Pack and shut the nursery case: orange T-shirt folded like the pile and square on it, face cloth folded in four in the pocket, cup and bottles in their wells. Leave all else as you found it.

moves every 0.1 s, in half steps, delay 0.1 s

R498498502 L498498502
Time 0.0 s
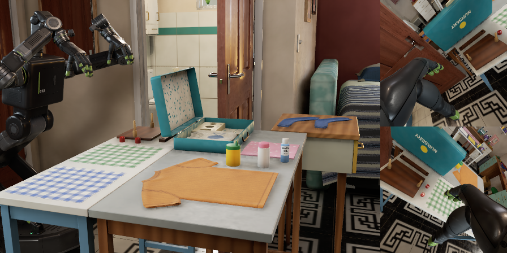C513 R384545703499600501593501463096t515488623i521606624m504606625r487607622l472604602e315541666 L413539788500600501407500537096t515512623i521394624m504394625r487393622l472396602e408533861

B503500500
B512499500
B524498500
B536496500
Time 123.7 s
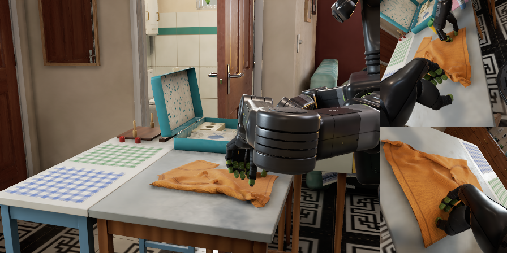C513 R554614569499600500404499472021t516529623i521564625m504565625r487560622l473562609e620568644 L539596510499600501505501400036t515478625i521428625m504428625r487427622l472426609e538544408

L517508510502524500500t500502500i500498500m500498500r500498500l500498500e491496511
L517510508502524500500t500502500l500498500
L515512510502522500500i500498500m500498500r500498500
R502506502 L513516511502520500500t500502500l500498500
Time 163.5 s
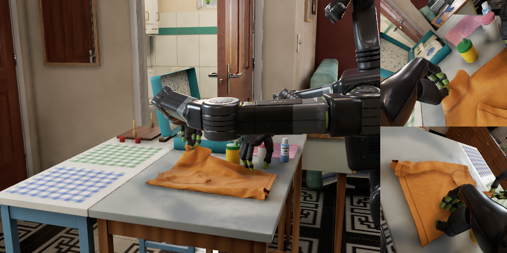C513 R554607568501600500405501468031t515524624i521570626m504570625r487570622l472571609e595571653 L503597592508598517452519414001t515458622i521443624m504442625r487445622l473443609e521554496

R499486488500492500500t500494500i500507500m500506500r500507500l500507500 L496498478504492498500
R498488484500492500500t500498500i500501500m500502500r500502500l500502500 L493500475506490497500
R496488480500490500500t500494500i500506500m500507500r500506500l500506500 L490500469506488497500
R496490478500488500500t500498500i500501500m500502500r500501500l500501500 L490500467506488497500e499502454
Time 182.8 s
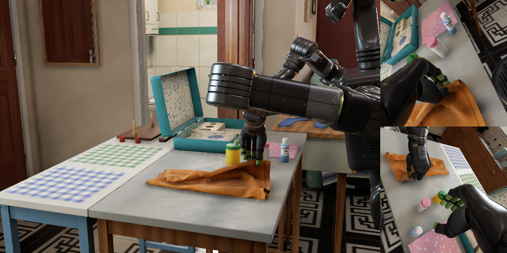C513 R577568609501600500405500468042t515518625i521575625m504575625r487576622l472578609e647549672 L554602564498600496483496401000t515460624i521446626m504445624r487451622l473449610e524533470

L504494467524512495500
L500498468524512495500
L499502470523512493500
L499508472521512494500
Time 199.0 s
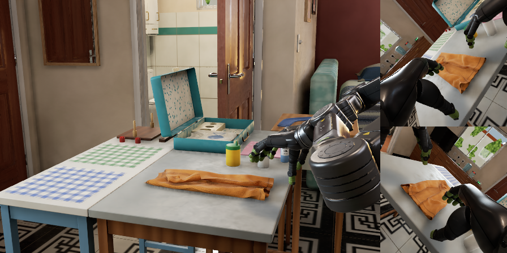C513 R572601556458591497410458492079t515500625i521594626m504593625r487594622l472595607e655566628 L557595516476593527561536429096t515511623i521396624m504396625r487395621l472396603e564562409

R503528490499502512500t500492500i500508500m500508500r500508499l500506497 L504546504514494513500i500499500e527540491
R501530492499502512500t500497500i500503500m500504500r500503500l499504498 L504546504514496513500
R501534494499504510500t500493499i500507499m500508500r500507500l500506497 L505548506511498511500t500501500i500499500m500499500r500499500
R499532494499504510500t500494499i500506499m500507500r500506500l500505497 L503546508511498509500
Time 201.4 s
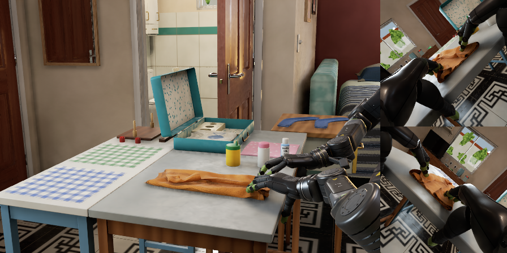C513 R567620554446584497416446495096t515488623i521604625m504606626r487606621l473602604e658579621 L554619522462584540557555439096t515512623i522394624m504394626r487393621l472396603e576580410

hold
hold
R500500500 L500500498
R500504500 L502506498
R500508500 L502510500
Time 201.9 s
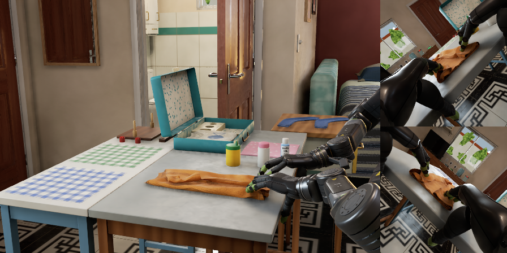C513 R567620554446584497416446495096t515488623i521604625m504606626r487606621l473602604e658579621 L554620522462583540557555439096t515512623i522394624m504394626r487393621l472396603e576580410

R500508500 L500512500
R500506500 L500508500
R500504500 L500504500
L500502500
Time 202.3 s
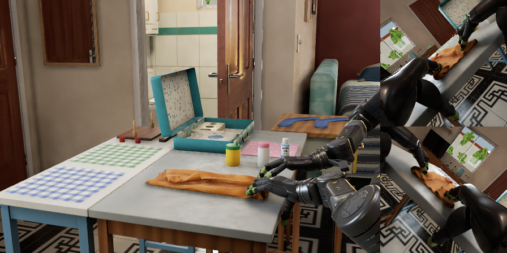C513 R567622554446584497416446495096t515488623i521604625m504606626r487606621l473602604e659580621 L554622522462583540557555439096t515512623i522394624m504394626r487393621l472396603e577581410

R500502500 L500502500
R502502500 L502502500
R504502498 L506502497
R508502497i500502499 L508502497m501500500
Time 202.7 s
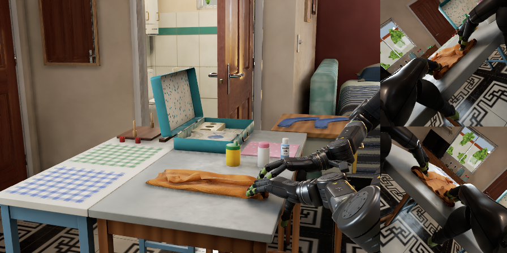C513 R567622554446584497416446495096t515488623i521604625m504606625r487606621l473602604e659580621 L554622522462583540557555439096t515512623i521394624m504394625r487393621l472396603e577581410

R511502495 L511502495i499501500
R513500494i500502499 L513502494
R513500494 L513500494
R513502494i500503499 L513500494m500502500
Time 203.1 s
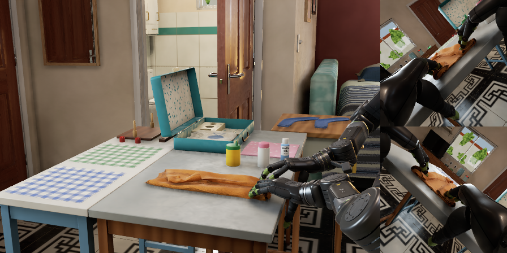C513 R570622553446584497416446495096t515488623i521604625m504607625r487606621l473602604e660580620 L557623521462583540557555439096t515512623i521394624m504392625r487393621l472396603e578582409

R515502494 L515502494
R515500494 L517502494
R515500494m501498500 L517500494
R517500494i500499500 L517500494m500503501
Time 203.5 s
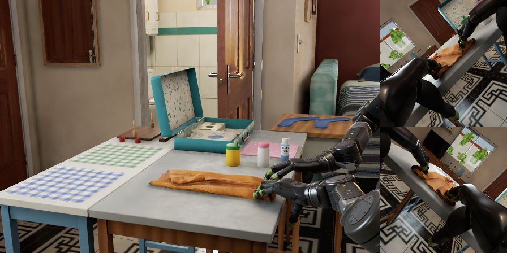C513 R572623552446584497416446495096t515488623i521607624m504608625r487606621l473602604e662581620 L559623520462583540557555439096t515512623i521393624m504392625r487393621l472396603e580582408

R517500494m500497500 L517502494i501502501
R517500494m500497500 L517502494
R515502492 L517502492i501503501
R515502492 L517500492m500504500
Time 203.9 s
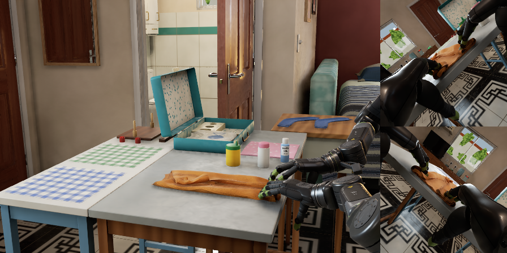C513 R576623551446584497416446495096t515488623i521605624m504606625r487606621l473602604e664581620 L563623518461583540557555439096t515512623i521393624m504392625r487393621l472396603e582583407

R515502492 L517502494
R515502494 L515502494i500504501
R515502494m500498501 L515502494i500505501m501503501
R513502494i501502500 L513502494i499506501
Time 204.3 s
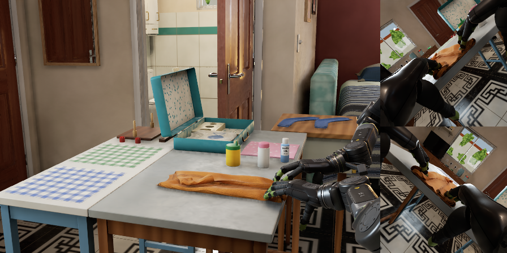C513 R579623549446584497416445495096t515488623i521605624m504606625r487606621l473602604e666582619 L567623517461583540557556439096t515512623i521395624m504394625r487393621l472396603e583584406

R511502495 L513502494i499506502
R510502497 L511502495i499507502
R510500497 L509502495i500508503
L506504497i500509502
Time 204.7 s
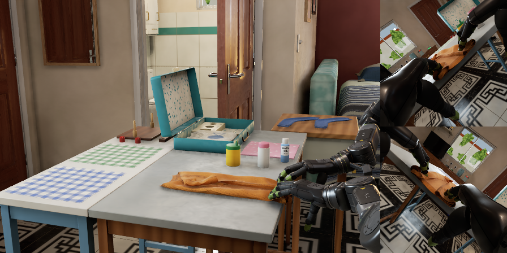C513 R581623548446584497416446495096t515488623i521607624m504607625r487606621l473602604e667582619 L569623516461583540557556439096t515512623i521396624m504394625r487393621l472396603e584584405

R502500500 L504504498i500510502
Ri500499501m500497501 Li500510502
Li500510502m500501500
Rm500496501 Li500510502
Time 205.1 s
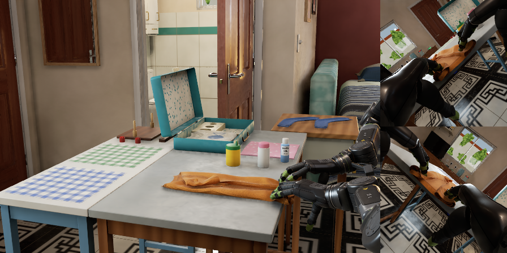C513 R582623548446584497416446495096t515488623i521607624m504607625r487606621l473602604e668582619 L570622516461583540556556439096t515512623i521398625m504395626r487393621l472396603e585584405

hold
R500502500
Rt500501501i500498501m500496500r501498500l499500500 Lt500498500i500510503m500502500r500503500l500501501
R498496498498500496500t500502501m500499500r501494500l499498501 L500502498496500496500t500498501i500505502m500501500r500507500l500504502
R496492498t500507502i500496501m500498500 L500498498495500494500t500492502i500508501m500504500r500510500l501507504
R494488499t500504501m500496500r500497500l500499501 L496496502t500494501i500499500r500503500l500501500
